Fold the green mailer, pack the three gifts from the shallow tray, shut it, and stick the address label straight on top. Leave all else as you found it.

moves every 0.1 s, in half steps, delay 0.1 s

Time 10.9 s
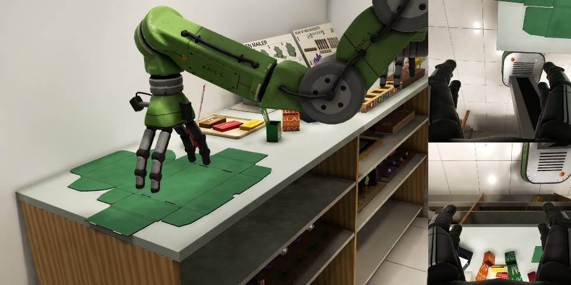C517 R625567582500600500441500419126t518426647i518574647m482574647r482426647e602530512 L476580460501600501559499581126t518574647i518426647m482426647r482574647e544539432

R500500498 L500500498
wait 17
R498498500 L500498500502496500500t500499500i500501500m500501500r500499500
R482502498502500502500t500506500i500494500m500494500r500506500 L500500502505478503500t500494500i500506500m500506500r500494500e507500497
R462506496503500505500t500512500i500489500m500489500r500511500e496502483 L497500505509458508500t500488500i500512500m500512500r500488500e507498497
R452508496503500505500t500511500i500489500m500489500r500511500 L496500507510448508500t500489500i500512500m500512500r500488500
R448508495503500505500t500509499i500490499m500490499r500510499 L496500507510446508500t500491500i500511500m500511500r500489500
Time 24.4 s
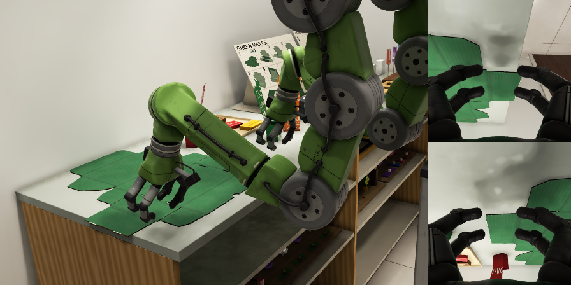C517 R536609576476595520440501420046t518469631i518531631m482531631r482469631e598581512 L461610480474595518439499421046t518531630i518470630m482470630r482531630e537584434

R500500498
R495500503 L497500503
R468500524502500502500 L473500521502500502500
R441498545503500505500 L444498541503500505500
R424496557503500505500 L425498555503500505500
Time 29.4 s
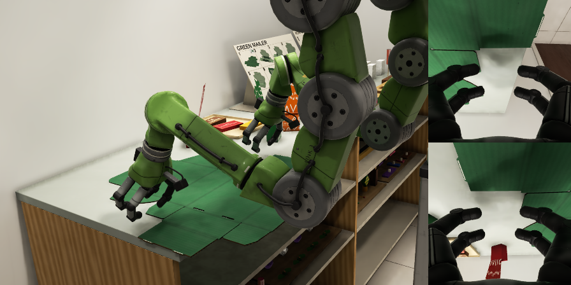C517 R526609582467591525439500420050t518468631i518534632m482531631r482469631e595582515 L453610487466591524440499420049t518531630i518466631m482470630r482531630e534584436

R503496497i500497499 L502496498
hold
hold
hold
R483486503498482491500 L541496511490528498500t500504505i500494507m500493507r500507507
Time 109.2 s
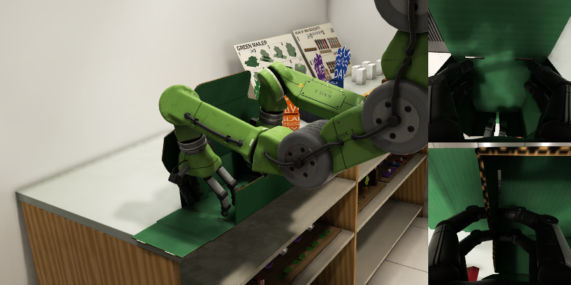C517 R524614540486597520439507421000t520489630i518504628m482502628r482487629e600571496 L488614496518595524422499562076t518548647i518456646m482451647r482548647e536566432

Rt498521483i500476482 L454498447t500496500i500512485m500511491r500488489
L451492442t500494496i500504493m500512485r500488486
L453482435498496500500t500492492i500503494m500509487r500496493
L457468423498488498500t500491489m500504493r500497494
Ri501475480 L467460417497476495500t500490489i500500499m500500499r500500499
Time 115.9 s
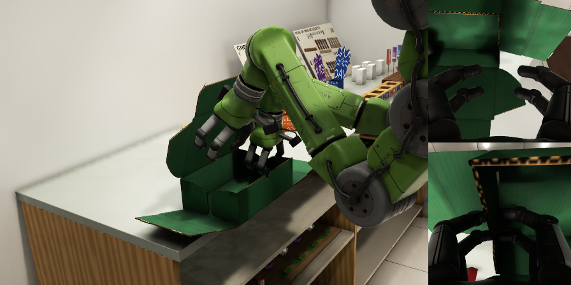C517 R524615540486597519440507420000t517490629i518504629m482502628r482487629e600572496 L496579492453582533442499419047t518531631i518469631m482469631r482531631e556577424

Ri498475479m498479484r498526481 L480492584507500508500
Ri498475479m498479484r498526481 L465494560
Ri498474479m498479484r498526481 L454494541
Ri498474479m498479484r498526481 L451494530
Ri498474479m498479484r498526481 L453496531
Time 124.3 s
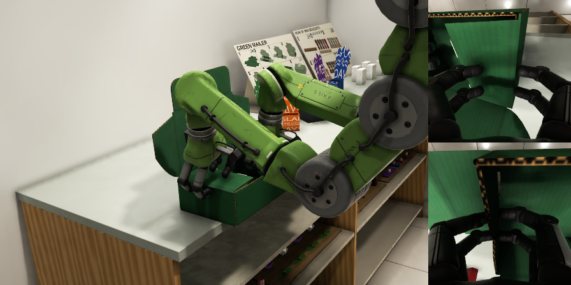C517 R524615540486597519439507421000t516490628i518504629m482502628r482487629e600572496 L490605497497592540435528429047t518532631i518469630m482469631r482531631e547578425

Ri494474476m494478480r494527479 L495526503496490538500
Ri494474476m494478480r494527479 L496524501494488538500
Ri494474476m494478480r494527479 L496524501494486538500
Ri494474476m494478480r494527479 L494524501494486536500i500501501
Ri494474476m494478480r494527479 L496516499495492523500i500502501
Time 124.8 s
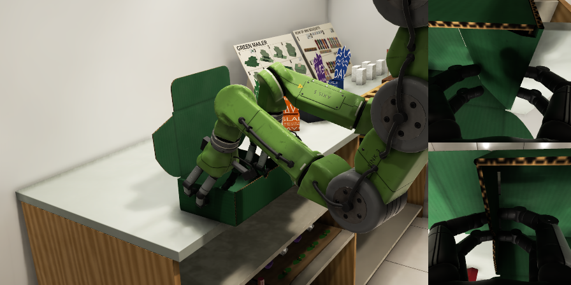C517 R524615540486597519439507421000t516490628i518504629m482502628r482487629e600572496 L488611498464587534437505422049t518532631i518466631m482469631r482531631e557581420

Ri494474476m494478480r494527479 Lt500499500
Ri494474476m494478479r494527478 L499502496t500500501m500502500r500499500
Ri494474476m494478479r494527478 Lt500497500i500507498m500506498r500494498
Ri494474476m494478479r494527478 Lm500506498
Ri494474476m494478480r494527479 Lm500505498
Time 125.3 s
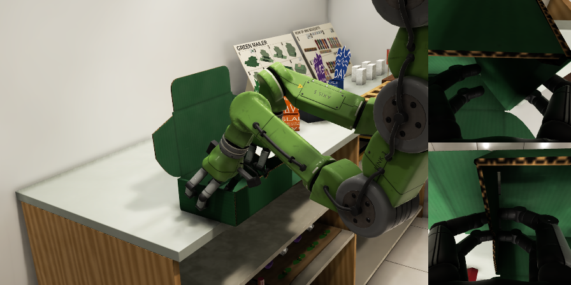C517 R524615540486597519439507421000t516490628i518504629m482502628r482487629e600572496 L488612498458585532439499421047t518530631i518468631m482472630r482529630e558582419

Ri494474476m494478480r494527479 Lt500495498i500509497m500506499r500492498
Ri494474476m494478480r494527479 Lt500495498
Ri494474475m494478479r494527478 Lt500497499i500505499m500502500r500494499
Ri494474475m494478479r494527478 Lt500499500i500502500m500499501r500497500
Ri494474475m494478479r494527478 Lr500497499
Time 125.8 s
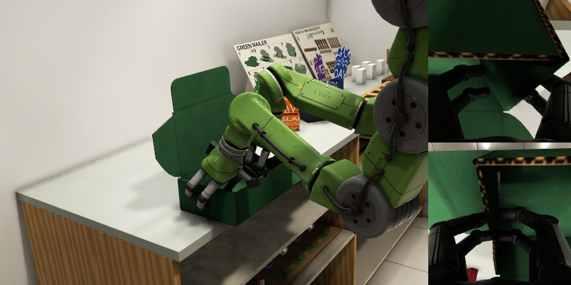C517 R524615540486597519439507421000t516490628i518504629m482502628r482487629e600572496 L487613498458585532439499421038t518527630i518473630m482478629r482526630e558582419

Ri494474475m494478479r494527478 L500506498501500504500t500494498i500508498m500506498r500490497
Ri494474475m494478479r494527478 L497516493505500507500i500509497m500507497r500489496
Ri494474475m494478479r494527478 L496520489505500507500t500491497i500512496m500510496r500486495
Ri494474475m494478479r494527478 L494520489505500505500t500493498i500511497m500508498r500488496
Ri494474475m494478479r494527478 L494514489503500505500t500494498i500509498m500507498r500489497
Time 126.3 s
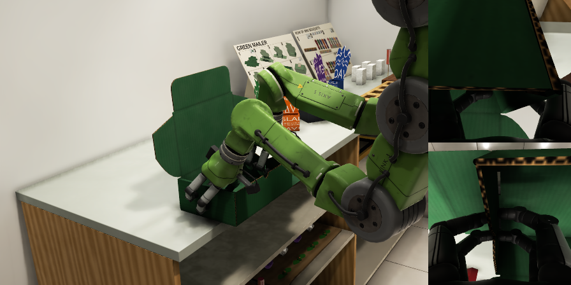C517 R524615540486597519439507421000t516490628i518504629m482502628r482487629e600572496 L486615496454582534439499420025t518520628i518479628m482485626r482519627e560583415

Ri494474475m494477479r494527478 L493514486501500504500t500495499i500511498m500506498r500490497
Rt504517487i494474475m494477479r494527478 L492516488i500512497m500508497r500490497
Ri494474475m494477479r494526478 Lt500496499i500513497m500509496r500490496
Ri494473475m494477479r494526478 Lt500495498i500515495r500489495
Ri494473475m494477479r494527478 Lm500510496
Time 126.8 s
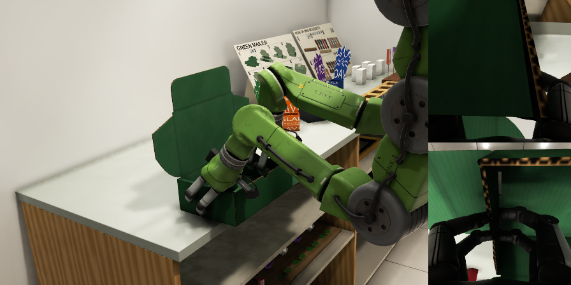C517 R524615540486597519439507421000t516491628i518504629m482502628r482487629e600572496 L485615496453580536439500420022t518517628i518479628m482485627r482517628e561583414

Ri494473475m494477479r494527478 Li500516494r500488494
Ri494473475m494477479r494527478 Lt500494497i500517493m500511495r500487494
Ri494473475m494477479r494527478 Li500518493m500512494r500486493
Ri494473475m494477479r494527478 Lt500493497i500518492m500513494
Ri494473475m494477479r494527478 Lt500493496i500519492r500485492
Ri494473475m494477479r494527478 Li500520491m500514493
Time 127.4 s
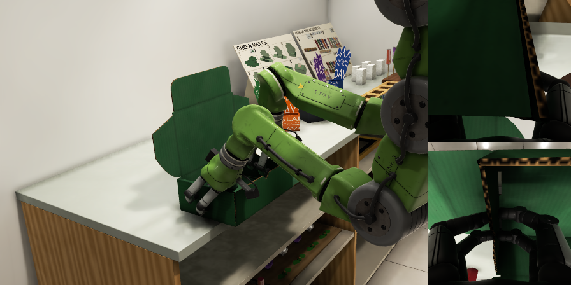C517 R524615540486597519439507421000t516490628i518504629m482502628r482487629e600572496 L485615495453580536440500420022t518516628i518479628m482485627r482516628e561583414

Ri494473475m494477479r494527478 Lt500492496m500515492r500484491
Rt504516487i494473475m494477479r494527478 Li500521490m500516492
Ri494473475m494477479r494527478 Lt500491495r500483490
Ri494473474m494477478r494527478 Li500522489m500517491r500482490
Ri494473474m494477478r494527478 Lt500490495i500523489r500481489
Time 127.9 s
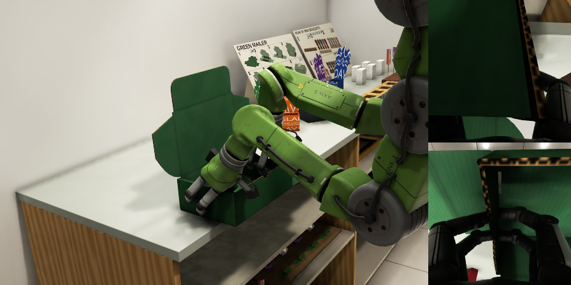C517 R524615540486597519439507421000t516490628i518504629m482502628r482487629e600572496 L485615495453580536440500420022t518516628i518479628m482485627r482516628e561583414

Ri494473474m494477478r494527478 Lt500490494i500523488m500518490
Ri494473474m494477478r494527478 Li500523488m500518490r500481488
Ri494473474m494477478r494527478 Lt500491495m500518491
Ri494474474m494477479r494527478 Lt500488496i500517492m500519492r500479489
Ri494474474m494477479r494527478 Li500518491m500520491
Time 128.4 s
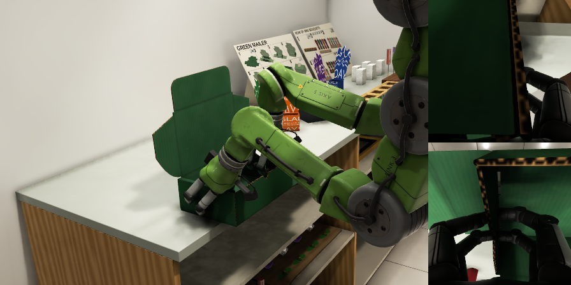C517 R524615540486597519439507421000t516490628i518504629m482502627r482487629e600572496 L485615495452580536440499420006t518512626i518490625m482489625r482512626e561583414

Ri494473474m494477478r494527478 Lt501487494i500519489m500521489r500478487
Ri494473474m494477478r494527478 Lt501487492i500521486m500522486r500477484
Ri494473474m494477478r494527478 Li500521485m500523485
Ri494473474m494477478r494527478
Ri494473474m494477479r494527478
Ri494473474m494477479r494527478
Ri494473474m494477479r494527478
Ri494473474m494477479r494527478
Ri494473474m494477479r494527478
Ri494473474m494477478r494527478
Ri494473474m494477478r494527478 Li500522484m500522486
Ri494473474m494477478r494527478
Rt503516488i494473474m494477478r494527478
Ri494473474m494477478r494527478
Ri494473474m494477478r494527478
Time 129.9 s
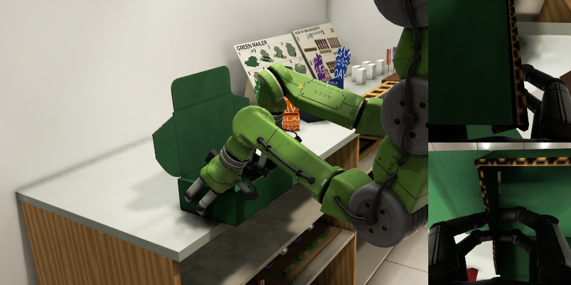C517 R524615540486597519439507421000t516490628i518504629m482502627r482487629e600572496 L485615495452580536439499420006t519511628i518490626m482490626r482511627e561583414

Ri494473474m494477478r494527478
Ri494474474m494477478r494527478
Ri494474474m494477478r494527478
Ri494474474m494477478r494527478
Ri494474474m494477478r494527478
Ri494474474m494477478r494527478
Ri494474474m494477478r494527478 Lt499487491i501522483
Ri494474474m494477478r494527478
Ri494474474m494477478r494527478
Ri494474474m494477478r494527478
Ri494474474m494477478r494527478
Ri494474474m494477478r494527478
Ri494474474m494477478r494527478
Ri494474474m494477478r494527478 Li501522481
Ri494474474m494477478r494527478
Ri494474474m494477478r494527478
Ri494474474m494477478r494527478
Ri494474474m494477478r494527478
Ri494474474m494477478r494527478
Ri494474474m494477478r494527478
Ri494474474m494477478r494527478 Lt500493496i500513492m500512494r500487493
Ri494474474m494477478r494527478 Lt500500501i500501500m500501500r500499500
Ri494474473m494477477r494527477 Lt500501500i500499500m500499500r500501500
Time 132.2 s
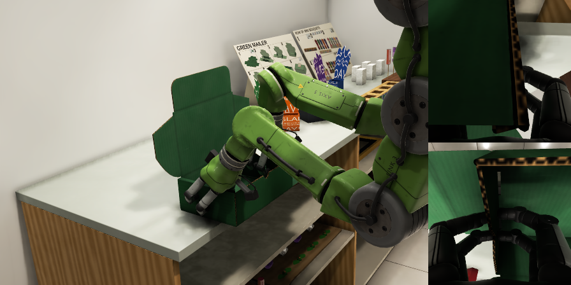C517 R524615540486597519439507421000t516490628i518504629m482502627r482487629e600572496 L485615495452580536440499420005t518511628i518490626m482490627r482511628e561583414

Ri494474473m494477477r494527477 Lt500502500i500498500
Ri494474474m494477478r494527478 Lt500502499i500498500m500498500r500502500
Ri494474474m494477478r494527478 Lt500503500i500498500m500498500r500503500
Ri494474474m494477478r494527478 Lt500503500i500497500m500497500r500503500
Ri494474474m494477478r494527478 Lr500502500
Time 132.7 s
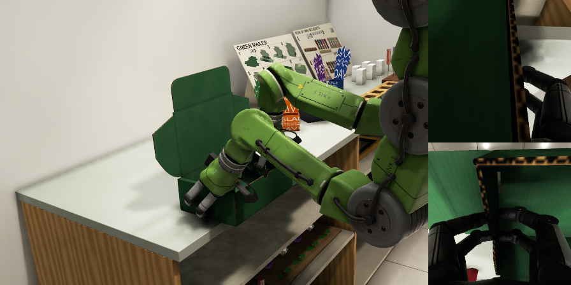C517 R524615540486597519439507421000t516490628i518504629m482502627r482487629e600572496 L485617494453581535440499420012t518514628i518487626m482487627r482514628e561583414

Ri494474474m494477478r494527478 Li500499501m500499501
Ri494474474m494477478r494527478 Lt500502501i500498502m500498502r500502501
Ri494474474m494477478r494527478 Lt500502502i500497503m500497503r500502502
Ri494474474m494477478r494527478 Lt500502502r500502502
Ri494474474m494477478r494527478 L502492498497500495500t500501502i500498502m500498502r500502502
Ri494474474m494477478r494527478 L503476497492500490500m500498501
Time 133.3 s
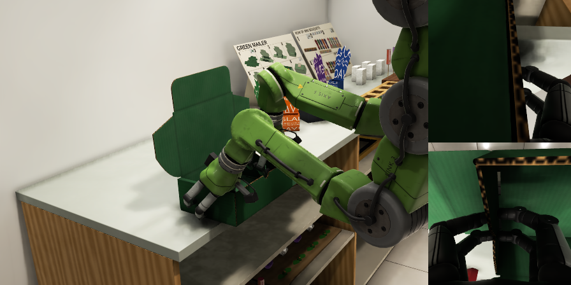C517 R524615540486597519439507421000t516490628i518504629m482502627r482487629e600572496 L485617494453582534440499420020t518518630i518483630m482483630r482517630e561583414

Ri494474474m494477478r493527478 L503462497487500483500i500499501
Ri494474474m494477478r493527478 L503456497483500476500
Ri494474474m494477478r493527478 L503454497478500471500
Ri494474474m494477478r494527478 L504456499476500468500
Ri494474474m494477478r494527478 L503460503476500468500
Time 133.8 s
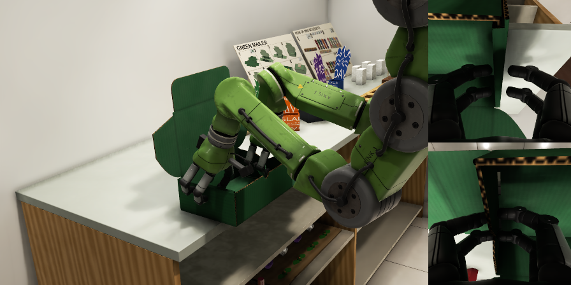C517 R524615540486597519439507421000t516490628i518504629m482502627r482487629e600572496 L486606493472594521439499421020t518518631i518482630m482482630r482518630e550578426

Ri494474474m494477478r494527478 L501466504474500468500
Ri494474474m494477478r494527478 L501470504474500468500
Ri494474474m494477478r494527478 L503474505476500468500
Ri494474474m494477478r494527478 L503480503481500475500
Ri494474474m494477478r494527478 L502488500491500486500
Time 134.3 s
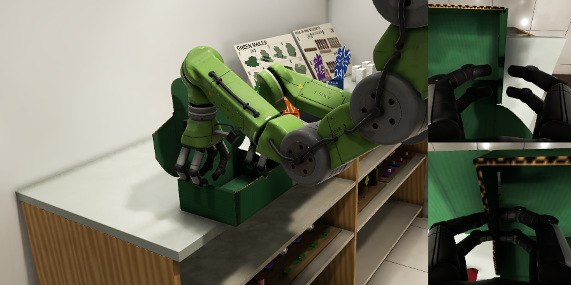C517 R524615540486597519439507421000t516490628i518504629m482502627r482487629e600572496 L487600493497600501439499421020t518518631i518482630m482482630r482518630e537564440

Ri494474474m494477478r494527478
Ri494474474m494477478r494527478
Ri494474474m494477478r494527478
Ri494474474m494477478r494527478
Ri494474474m494477478r494527478
Ri494474474m494477478r494527478 L500500498
Ri494474474m494477478r494527478
Ri494474474m494477478r494527478
Ri494474474m494477478r494527478
Ri494474474m494477478r494527478
Ri494474474m494477478r494527478 Lt500497500i500503500m500502500r500497500
Ri494474474m494477478r494527478 Lt500495500i500505500m500505500r500495500
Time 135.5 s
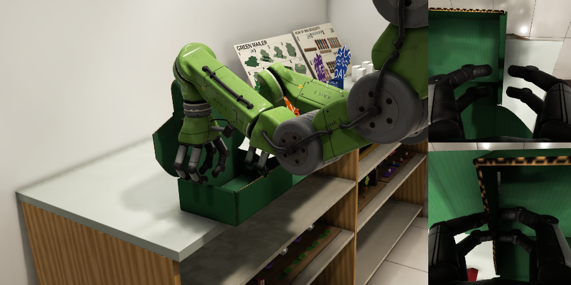C517 R524615540486597519439507421000t516490628i518504629m482502627r482487629e600572496 L487599493499600500439499421020t518518631i518482630m482482630r482518630e536563440

Ri494474474m494477478r494527478 Lt500495500
Ri494474474m494477478r494527478 Lt500496500i500505500m500505500r500495500
Ri494474474m494477478r494527478 Lt500497500i500505500m500505500r500495500
Ri494474474m494477478r494527478 Lt500497500i500505500m500505500r500495500
Ri494474474m494477478r494527478 Lt500497500i500505500m500505500r500495500
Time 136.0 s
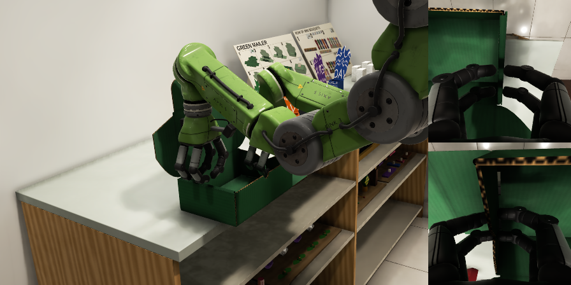C517 R524615540486597519439507421000t516490628i518504629m482502627r482487629e600572496 L487599493499600500439499421006t518511631i518489631m482488630r482511631e536563440

Ri494474474m494477478r494527478 Lt500496500i500505500m500505500r500495500
Ri494474474m494477478r494527478 Lt500496500i500505500m500505500r500495500
Ri494474474m494477478r494527478 Lt500496500m500504500
Ri494474474m494477478r494527478 Lt500499499i500503498m500503498r500496498
Ri494474474m494477478r494527478 Lt500492494i500514491m500514491r500486491
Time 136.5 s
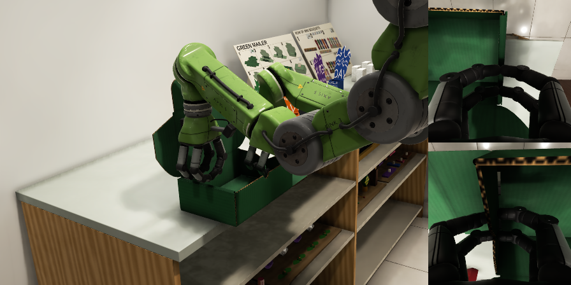C517 R524615540486597519439507421000t516490628i518504629m482502627r482487629e600572496 L487599493499600500439499421000t518507631i518494631m482493631r482506631e536563440

Ri494474474m494477478r494527478 Lt500485488i500523482m500523482r500477482
Ri494474474m494477478r494527478 Lt500480484i500528475m500529475r500471474
Ri494474474m494477478r494527478 L502500498t500481485r500472475
Ri494474474m494477478r494527478 L502508498
Ri494474474m494477478r494527478 L500518498
Ri494474474m494477478r494527478 L500522498e502506498
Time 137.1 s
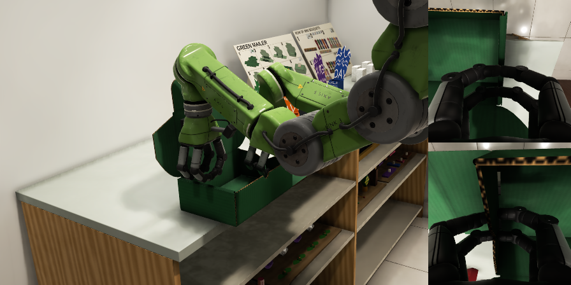C517 R524615540486597519439507421000t516490628i518504629m482502627r482487629e600572496 L487601493499600500439499421000t518505630i518496630m482495630r482505630e536564440

Ri494474474m494477478r494527478 L500522498e502504498
Ri494474474m494477478r494527478 L500522498e505508497
Ri494474474m494477478r494527478 L503526497e505510497
Ri494474474m494477478r494527478 L503528497
Ri494474474m494477478r494527478 L501524496i500528477
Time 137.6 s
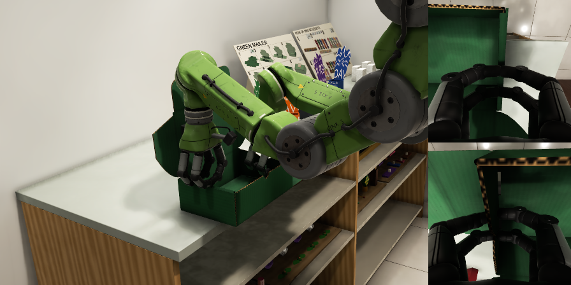C517 R524615540486597519439507421000t516490628i518504629m482502627r482487629e600572496 L487603493498600501439499421000t518505629i518496629m482495629r482505630e537565439

Ri494474474m494477478r494527478 L501504496
Ri494474474m494477478r494527478 L499480496
Ri494474474m494477478r494527478e500504498 L498456498e497468503
Ri494474474m494477478r494527478 L500442498
Ri494474474m494477478r493526478 L503460497
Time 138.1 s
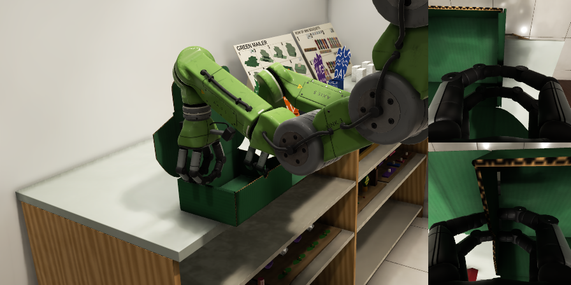C517 R524615540486597519439507421000t516490628i518504628m482502627r482487628e600572496 L486598493499600500439499421000t518505629i518496630m482495630r482505630e536559440

Ri494474474m494477478r493526478
Ri494474474m494477478r493526478
Ri494474474m494477478r493526478 L502498500
Ri494474474m494477478r493526478 L504498501500504502500i500527477m500527477r500472476
Ri494474474m494477478r493526478 L515492499503524507500t500491492i500517486m500518486r500482485
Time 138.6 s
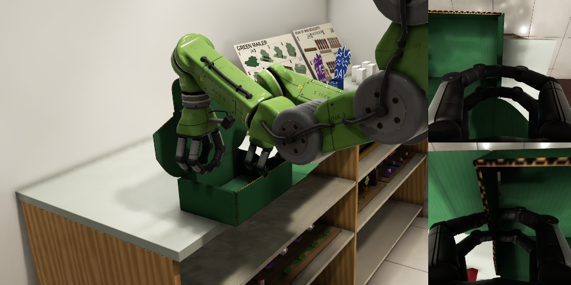C517 R524615540486597519439507421000t516490628i518504628m482502627r482487628e600572496 L487594493499600500439499421000t518505629i518496630m482495630r482505630e536558440

Ri494474474m494477478r493526478 L526486495506546511500t500507500i500495497m500496497r500504497
Ri494474474m494477478r493526478 L532482493507560514500t500521501i500478501m500479501r500521501
Ri494474474m494477478r493526478 L535484491503562513500t500521502i500476502m500478502r500523502
Ri494474474m494477478r493526478 L539488492500562510500r500518502
Ri494474474m494477478r493526478 L541492492496562507500
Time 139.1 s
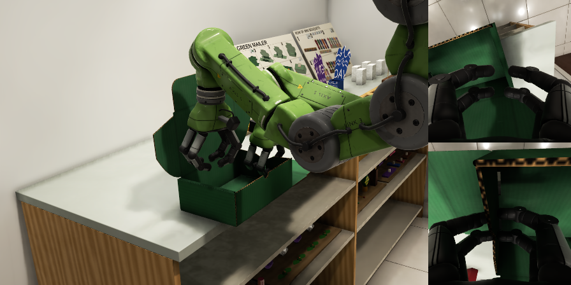C517 R524615540486597519439507421000t516490628i518504628m482502627r482487628e600572496 L493591492490599506411494455032t518525631i518477630m482477630r482523631e545561434

Ri494474474m494477478r493526478 L542496495496562507500
Ri494474474m494477478r493526478 L542498495495562505500
Ri494474474m494477478r493526478 L544500497493562503500m500499500
Ri494474474m494477478r493526478 L545504501494562501500
Ri494474474m494477478r493526478 L545512508492562498500
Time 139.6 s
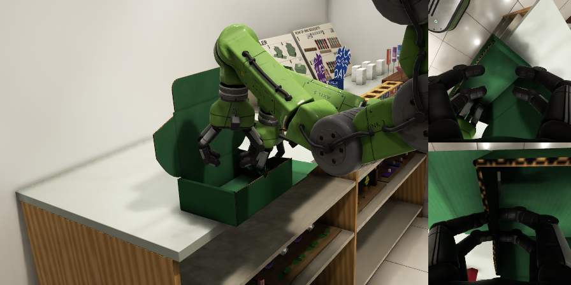C517 R524615540486597519439507421000t516490628i518504628m482502627r482487628e600572496 L504591491489599508401488510040t518528631i518472631m482473631r482527630e551560429

Ri494474474m494477478r493526478 L545520512489560496500
Ri494474474m494477478r493526478 L546524514488560491500
Ri494474474m494477479r493526479 L544524514490556492500
Ri494474474m494477479r493526479 L529514508493536494500
Ri494474474m494477479r493526479
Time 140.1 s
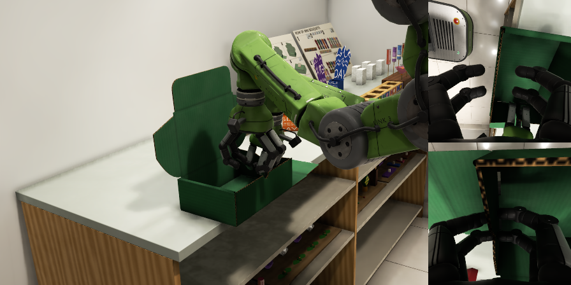C517 R524615540486597519439507421000t516490628i518504628m482502627r482487628e600572496 L515596495497600503419496559040t518528631i518472631m482472631r482527630e554557430

Ri494474474m494477479r493526479
Ri494474474m494477479r493526479
Ri494474474m494477479r493526479 L500504500
Ri494474474m494477479r493526479 L500528502
Ri494474474m494477479r493526479 L498556502
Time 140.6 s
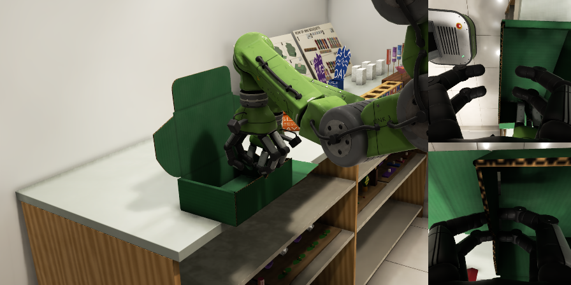C517 R524615540486597519439507421000t516490628i518504628m482502627r482487628e600572496 L515597495498600502421497561040t518528631i518472631m482472631r482527630e553558430

Ri494474474m494477479r493526479 L496570501500500498500
Ri494474474m494477479r493526479 L494568501
Ri494474474m494477479r493526479 L496544501
Ri494474474m494477479r493526479
Ri494474474m494477479r493526479
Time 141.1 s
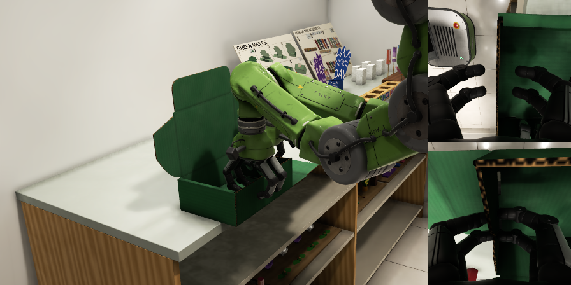C517 R524615540486597519439507421000t516490628i518504628m482502627r482487628e600572496 L514612496499600501421498561040t518528631i518472631m482472631r482527630e553565430

Ri494474474m494477479r493526479
Ri494474474m494477479r493526479 Lt501496500i500503500m500503500r500497500
Ri494474474m494477479r493526479 Lt501494500i500505500m500505500r500495500
Ri494474474m494477479r493526479 Li500505500m500505500
Ri494474474m494477479r493526479 Lt500497500i500505500m500505500r500495500
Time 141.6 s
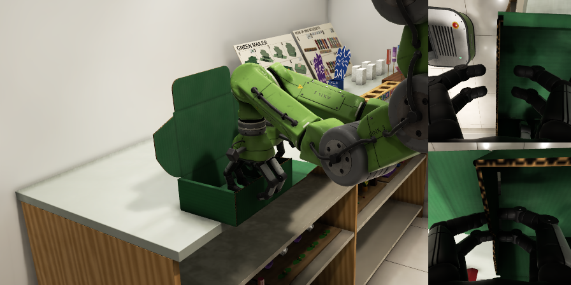C517 R524615540486597519439507421000t516490628i518504628m482502627r482487628e600572496 L514611496499600502421498561033t519524631i518475631m482475631r482524630e553565430

Ri494474474m494477479r493526479 Li500505500m500505500r500495500
Ri494474474m494477479r493526479 Lt500498500i500505500m500505500r500495500
Ri494474474m494477479r493526479 Lt500497500i500505500m500505500r500495500
Ri494474474m494477479r493526479 Lt500497500i500505500m500505500r500495500
Ri494474474m494477479r493526479 Lt500496500i500505500m500505500r500495500
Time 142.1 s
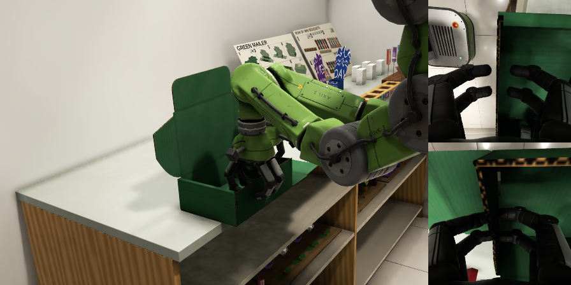C517 R524615540486597519439507421000t516490628i518504628m482502627r482487628e600572496 L514611495499600502421498561022t519520631i518482631m482483631r482517630e553565430

Ri494474474m494477479r493526479 Lt500496500i500505500m500505500r500495500
Ri494474474m494477479r493526479 Lt500496500i500505500m500505500r500495500
Ri494474474m494477479r493526479 Lt500496500i500505500m500505500r500495500
Ri494474474m494477479r493526479 Lt500496500i500505500m500505500r500495500
Ri494474474m493477479r493526479 Lt500495500i500501500m500500499r500495500
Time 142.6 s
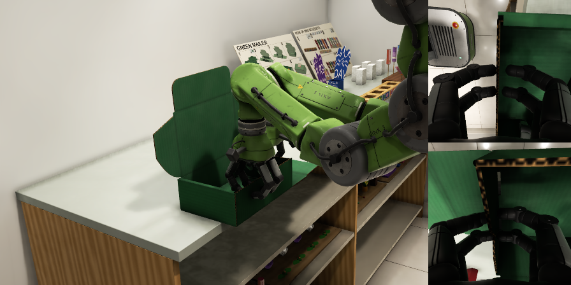C517 R524615540486597519439507421000t516490628i518504628m482502627r482487628e600572496 L514612495499600502421498561009t519514631i518489631m482489631r482510631e553565430

Ri494474474m493477479r493526479 Lt500495499i500499499m500499499r500495500
Ri494474474m493477479r493526479 Lt500495499r500496500
Ri494474474m493477479r493526479 Lt500495500r500499500
Ri494474474m493477479r493526479 Lt500496500r500501500
Ri494474474m493477479r493526479 Lt500500499i500502499m500503499r500497498
